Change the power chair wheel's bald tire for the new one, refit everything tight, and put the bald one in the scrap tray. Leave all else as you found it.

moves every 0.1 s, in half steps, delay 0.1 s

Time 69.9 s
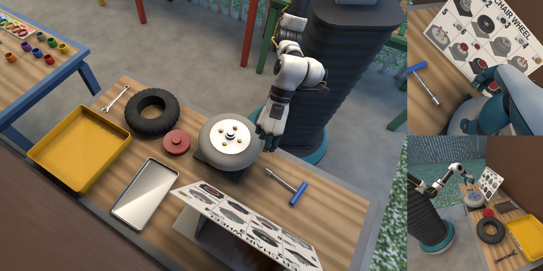C559 R548672348500600500468500405058t515510624i523583625m506583625r490540566l479539560e571656443

hold
hold
hold
B501502499
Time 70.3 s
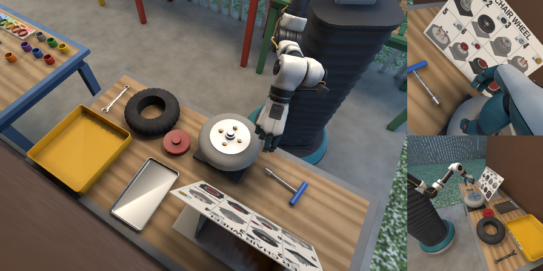C559 R548672349500600500468500405058t515510624i523583625m506583625r490540566l479539560e571656443

B505508495
B510516489
B516525483
B521533478
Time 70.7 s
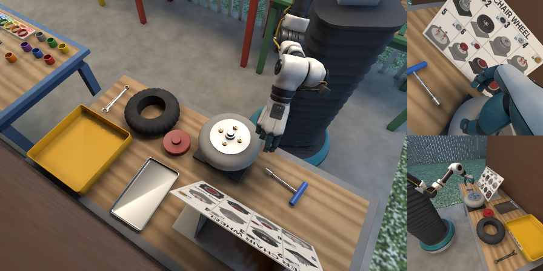C559 R549672348500600500465500406058t515510624i523583625m506583625r490540566l479539560e577656440

B526540474
B530546469
B533550466
B535554463
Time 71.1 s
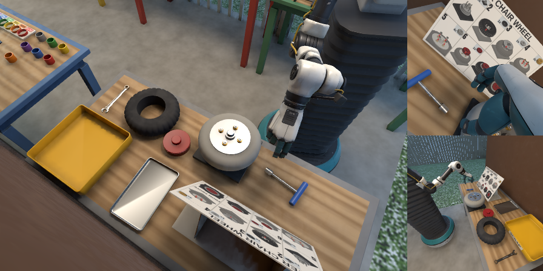C559 R558672342500600500457500410058t515510624i523583625m506583625r490540566l479539560e592656432

B537556462
B538557461
B537556462
B537556462
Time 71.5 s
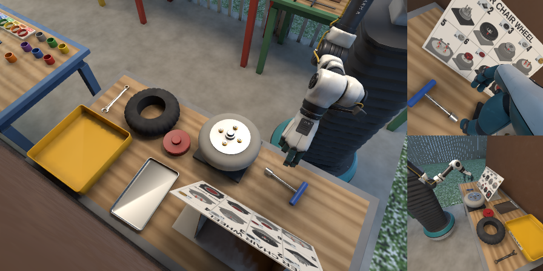C559 R566672333500600500447500416058t515510624i523583625m506583625r490540566l479539560e610656420

B535552464
B532548467
B527543471
B523537475
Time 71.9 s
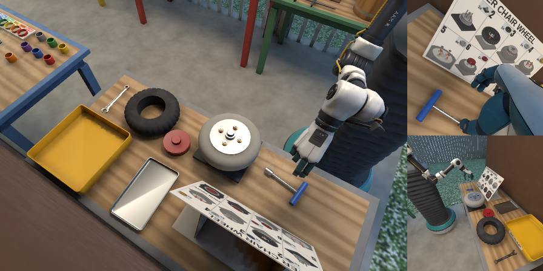C559 R572673325500600501438500421058t515510624i523583625m506583625r490540566l479539560e624656408

B519529480
B513520486
B508512492
hold
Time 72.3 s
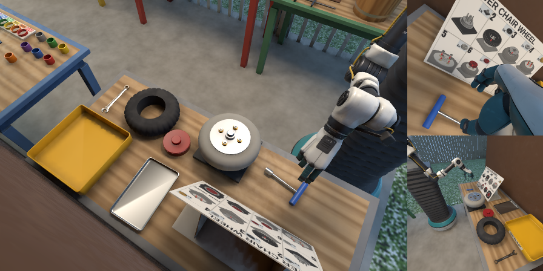C559 R574672322500600501435500424058t515510624i523583625m506583625r490540566l479539560e630656402

hold
hold
hold
hold
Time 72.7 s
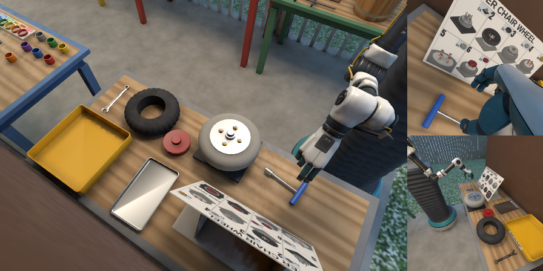C559 R574672323500600500435500424058t515510624i523583625m506583625r490540566l479539560e630656401

hold
hold
hold
hold
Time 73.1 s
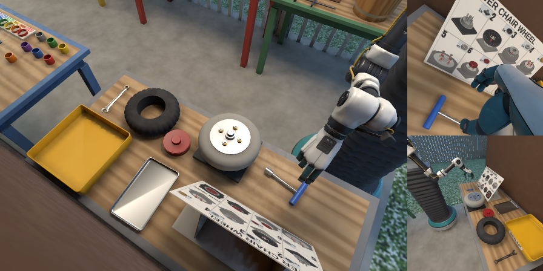C559 R574672322500600500435500424058t515510624i523583625m506583625r490540566l479539560e630656401

R500540504
R497584508
R497602510500498500500
R495594508
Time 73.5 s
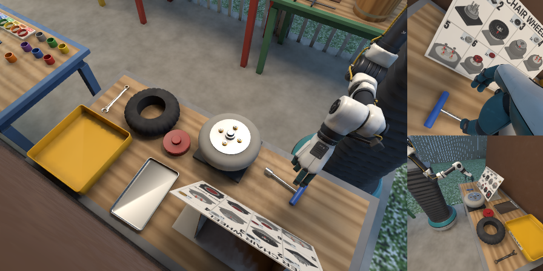C559 R573690323500600501435501424058t515510624i523583625m506583625r490540566l479539560e633658405

R497558506
R502518502
hold
hold
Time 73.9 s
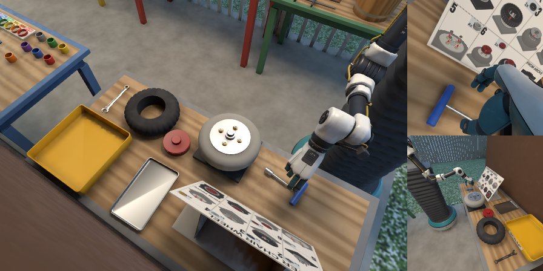C559 R572695324500600500436500424058t515510624i523583625m506583625r490540566l479539560e633658407

R504524502t500513500i500488500m500488500
R502552502500502500500
R502566500500504500500t500512500i500488500m500488500
R502564498t500509500i500494500
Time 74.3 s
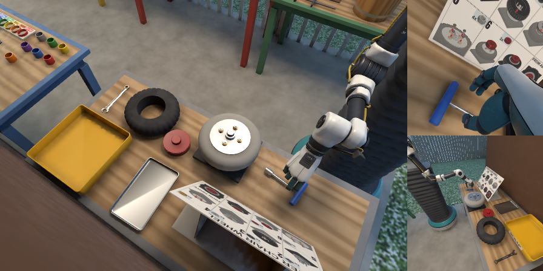C559 R572706324501600500434501425033t515522624i524571626m506571625r490540566l479539560e635659407

R502560498t500502500i500495500m500495500
R502550502t500502500
R502534502m500499500
R502516500t501505499i500497499m500497499r500500499l500500499
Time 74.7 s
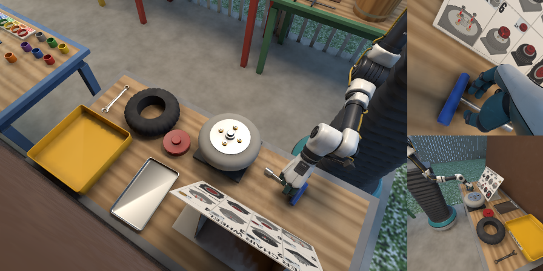C559 R572716324500600501434501425027t515525624i524567626m506567625r490540566l479539560e636659405

R502504500t500502500i500498500m500498500r500501500
Rt501506499i500496499m500496499r500500499l500500498
Rt500501500i500499500m500499500r500500501l501500500
Rt500499500i500502500m500502500
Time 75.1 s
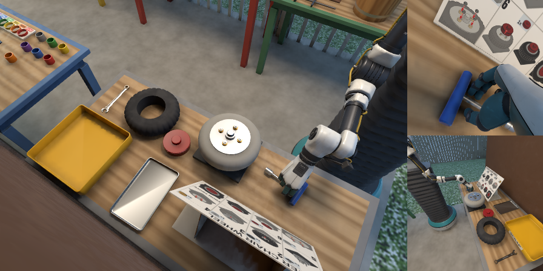C559 R572717324500600500434500425020t515529624i524564625m506565625r490540566l479539559e636659405

Rt499502501i500497501m500496501
Rm500496501l500500501
hold
Rt500505500i500493500m500494500
Rt500505500i500493500m500494500
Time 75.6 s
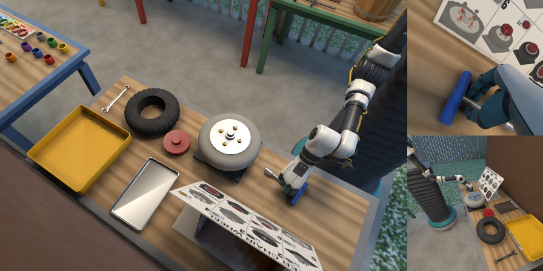C559 R572717324500600500434500425015t515531624i524561626m506561626r490540566l479539560e636659405

Rt500505500i500493500m500494500
Rt500505500i500492499m500494499
Rt500503499i500496499m500497499
R504500500t501509497i499495498m499496498r500500498l500500498
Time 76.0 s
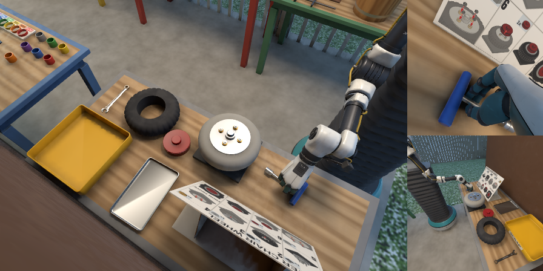C559 R572717324500600500434500425006t515534625i525555626m507555626r490540566l479539560e636659405

Rt502515494i498494496m499494496r500500497
Rt502516494l501500497
Rt502516495i498491497m500492497r500500497
Rr500500497l501501497
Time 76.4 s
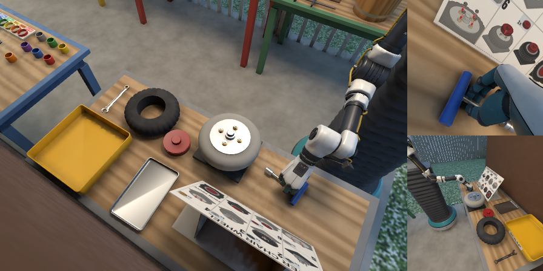C559 R572717324500600500434500425004t515536624i524555625m506555625r490540563l479539557e636659405

hold
Rr500500497l500500498
Ri498492497m499493496r500500497l500500498
hold
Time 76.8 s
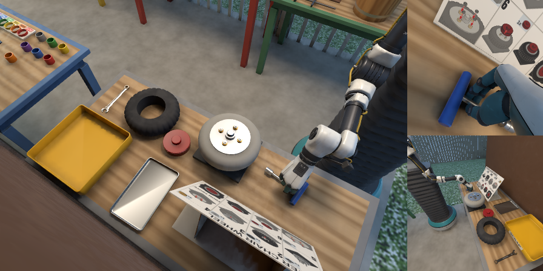C559 R572717324500600500434500425004t515535625i524554626m507555626r490540559l479540554e636659405

R502494500t501512497i498494498m499495498
R502470500t500504499i499498499m500498499r500500501
R502442500t500499500i500501500m500501500l500500501
R500426498t500497500i500503500m501503500
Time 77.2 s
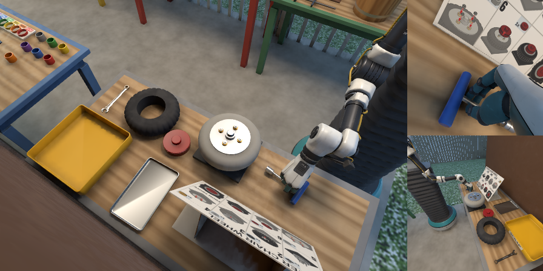C559 R572710324500600500434500425007t515534625i524556626m506556626r490540560l479540554e636659406

R502426500t500495500i500505500m500505500
R500424502t500484499i501517499m500515499r500500502l501499502
R500430502t500475499i500526499m500527499r500501503l501498503
R500456500t500467499i500534499m500530500r500500504
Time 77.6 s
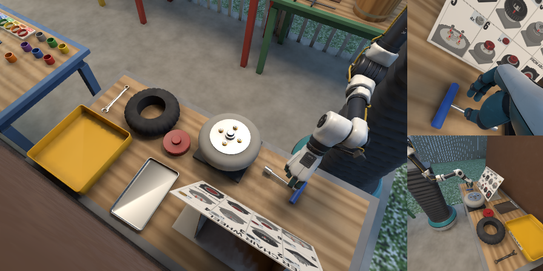C559 R572695324500600500434500425045t515515624i524576626m507576625r491540562l479539556e634659407

R502484500500500500500t501468499i499536499m500534501r499501503l500500502
Rm500525500r500500502l500500502
Rt500489498r500500502
R502496500t500497499
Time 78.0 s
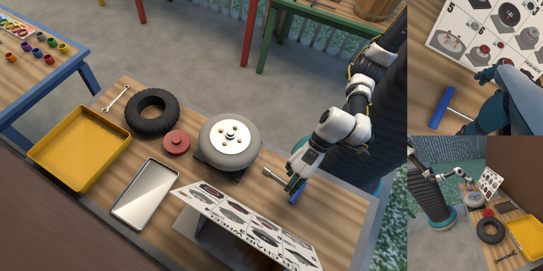C559 R572695324500600500434500425096t515489623i524605625m507605626r490540565l479538558e633659407

Rl500501501
hold
hold
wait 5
R502524504t500515502i500490501m499491500
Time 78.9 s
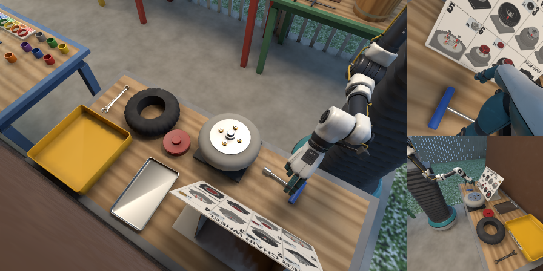C559 R572695324500600500434500425096t515488623i524604625m507606625r490540566l479539559e633658407

R499552508500498500500t500517502i500488501m499488500
R499564510500496500500t500515501i500489500m500489500
R499562508t500510500i500491500m500488500
R502556504t500511500i500490500m500488500
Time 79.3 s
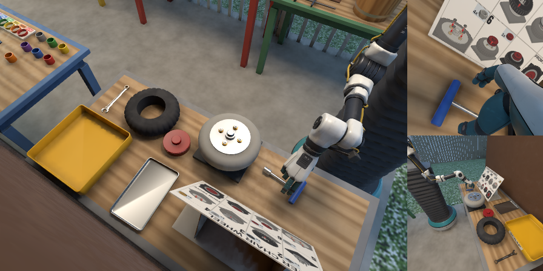C559 R571707326500600500435500424071t515505625i523591626m506593626r490540566l479539559e634659408

R504548502t500513500i500489500m500488500
R504532500t500511500i500490500m500488500
R504518500t500509500i500489500m500488500
R502506500t500509500i500488500m500488500
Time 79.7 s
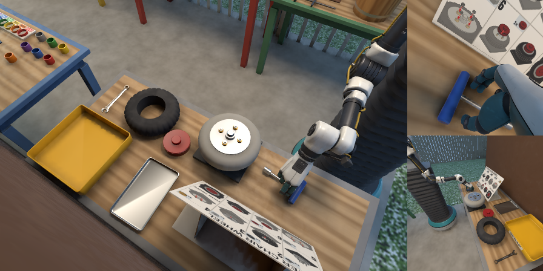C559 R571716326500600500436500424041t515520625i523576626m506575626r490540566l479539559e635659408

Rt500502500i500495500m500495500
R502496500500498500500t500505499i500496499m500497499
Rt500504500i500496500m500496500
Rt500505499i500496499m500497499
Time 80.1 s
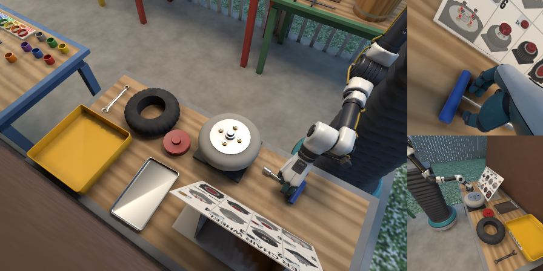C559 R571716326500600500436500423028t515525624i523569626m506569625r490540566l479539559e635659408

Rt500508498i500494499m500495499r500500498l500500498
Rt500502500i500498500m500499500r499500500l500499500
Rt500502501i500497501m500497501r500500501l500500501
Ri500497501m500497501
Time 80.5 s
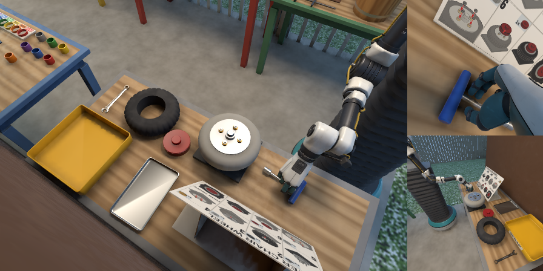C559 R571716326500600500436500423022t515529624i523566625m506567625r490540565l479539559e635659408

Rt500503500i500495500m500495500
Rt500505500i500494500m500495500
Rt500506500i500494500m500495500
Ri500494500m500495500
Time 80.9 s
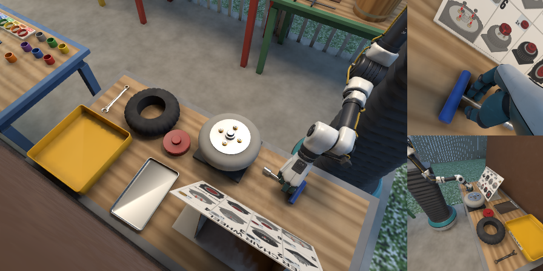C559 R571716326500600500436500423012t515533625i524560626m506561626r490540566l479539560e635659408

Rt500505500i500499500m500495500
Rt500505500m500495500
Rt500502499i500497499m500499499
Rt500507497i499494498m500497498r500500499l500500499
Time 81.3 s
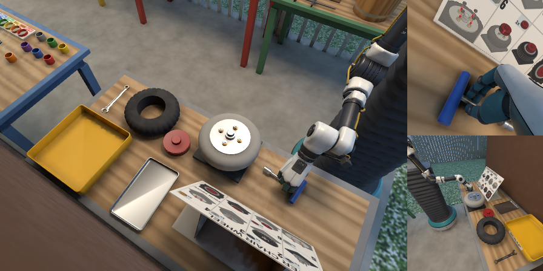C559 R571716326500600500436500423007t515536625i524558626m506558626r490540566l479539560e635659408

Rt501512495i499491497m500494496r500500497l501500497
Rt501516494m500493496
Rt501515495m499493497r500500497
Rr500500497l501500497
